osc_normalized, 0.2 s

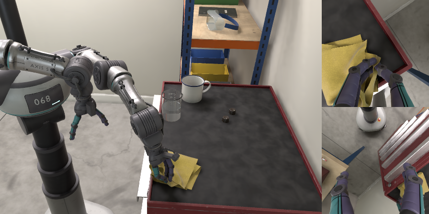R 324 32 1090, 0 0 -100, 0 100 0, 83, tips 0 -50 96, 8 49 97, -8 49 97. L 528 131 997, 33 10 -94, 12 -99 -7, 0, tips 0 3 98, 8 -4 98, -8 -3 98. Camera 891 -208 1573, -62 54 -57, 65 76 1

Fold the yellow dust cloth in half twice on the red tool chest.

[0.000, 0.000, 0.000, 0.000, 0.000, 0.000, -1.00, 0.000, 0.000, 0.000, 0.000, 0.000, 0.000, 0.000, 0.000, 0.000, 0.004, 0.062, 0.072, -0.030, -0.001, 0.041, 1.00, 0.000, 0.000, 0.000, 0.000, 0.000, 0.000, 0.000, 0.000, 0.000]
